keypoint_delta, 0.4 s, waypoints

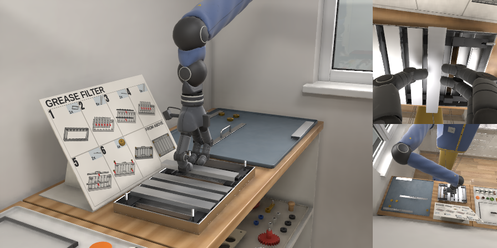R 13 435 1082, 0 100 0, 46 0 89, 26, tips 0 -26 159, 15 23 160, -15 23 160. Base. Camera 488, 0 28 96, 100 1 0

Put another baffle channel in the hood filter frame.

R501509501507501513494501487t500508496i500494498m500493497 B500500500
